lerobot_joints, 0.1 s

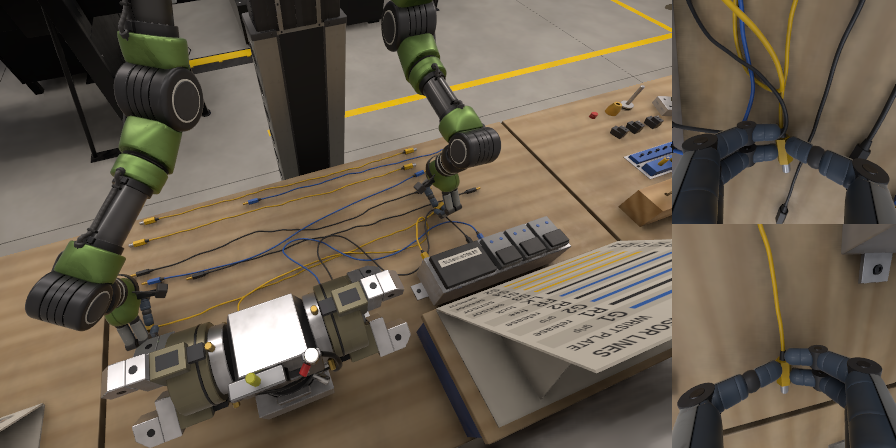R joints 37 20 57 -16 -99 -36, 449 -515 19, 21 0 -98, 98 -1 21, 4, tips 0 -11 127, 12 9 130, -12 12 131. L joints -2 -7 89 5 -109 10, 387 208 12, 21 3 -98, -97 -14 -21, 5, tips 0 10 127, 12 -12 131, -12 -12 131. Torso joints 818. Base. Camera 757 -206 691, -52 18 -84, 35 94 -1
{"right_j1.pos": 37.0, "right_j2.pos": 19.9, "right_j3.pos": 56.6, "right_j4.pos": -16.4, "right_j5.pos": -98.9, "right_j6.pos": -35.7, "right_grip.pos": 3, "right_thumb_x.pos": 0.0, "right_thumb_y.pos": -10.5, "right_thumb_z.pos": 127.2, "right_index_x.pos": 11.5, "right_index_y.pos": 9.4, "right_index_z.pos": 130.3, "right_middle_x.pos": -11.5, "right_middle_y.pos": 11.9, "right_middle_z.pos": 131.0, "left_j1.pos": -1.6, "left_j2.pos": -6.9, "left_j3.pos": 88.6, "left_j4.pos": 5.0, "left_j5.pos": -108.7, "left_j6.pos": 10.5, "left_grip.pos": 4, "left_thumb_x.pos": 0.0, "left_thumb_y.pos": 9.8, "left_thumb_z.pos": 127.1, "left_index_x.pos": 11.5, "left_index_y.pos": -12.1, "left_index_z.pos": 130.8, "left_middle_x.pos": -11.5, "left_middle_y.pos": -11.8, "left_middle_z.pos": 131.3, "t1.pos": 817.9, "forward.pos": 0.0, "left.pos": 0.0, "turn_left.pos": 0.0}

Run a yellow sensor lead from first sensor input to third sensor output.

{"right_j1.pos": 37.0, "right_j2.pos": 19.8, "right_j3.pos": 56.7, "right_j4.pos": -16.4, "right_j5.pos": -98.9, "right_j6.pos": -35.8, "right_grip.pos": 0, "right_thumb_x.pos": 0.0, "right_thumb_y.pos": -3.5, "right_thumb_z.pos": 123.2, "right_index_x.pos": 11.5, "right_index_y.pos": 1.4, "right_index_z.pos": 125.4, "right_middle_x.pos": -11.5, "right_middle_y.pos": 3.0, "right_middle_z.pos": 125.0, "left_j1.pos": -1.6, "left_j2.pos": -7.0, "left_j3.pos": 87.2, "left_j4.pos": 4.9, "left_j5.pos": -107.3, "left_j6.pos": 10.2, "left_grip.pos": 0, "left_thumb_x.pos": 0.0, "left_thumb_y.pos": 2.8, "left_thumb_z.pos": 123.1, "left_index_x.pos": 11.5, "left_index_y.pos": -3.2, "left_index_z.pos": 126.8, "left_middle_x.pos": -11.5, "left_middle_y.pos": -2.8, "left_middle_z.pos": 126.3, "t1.pos": 817.9, "forward.pos": 0.1, "left.pos": 0.0, "turn_left.pos": 0.0}
